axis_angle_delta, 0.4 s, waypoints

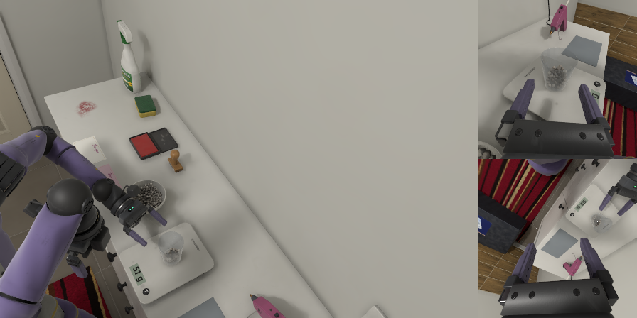R 323 51 308, 0 0 -100, 0 100 0, 68. L 359 245 88, 90 -35 -26, -37 -93 0, 68. Camera 595 -231 971, -6 67 -74, 97 20 11

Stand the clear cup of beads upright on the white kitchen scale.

right position: 0.1 0.0 0.0; rotation: 0.45 -0.89 -0.02 0.1
left position: -1.5 0.5 4.7; rotation: -0.48 -0.77 -0.42 0.2
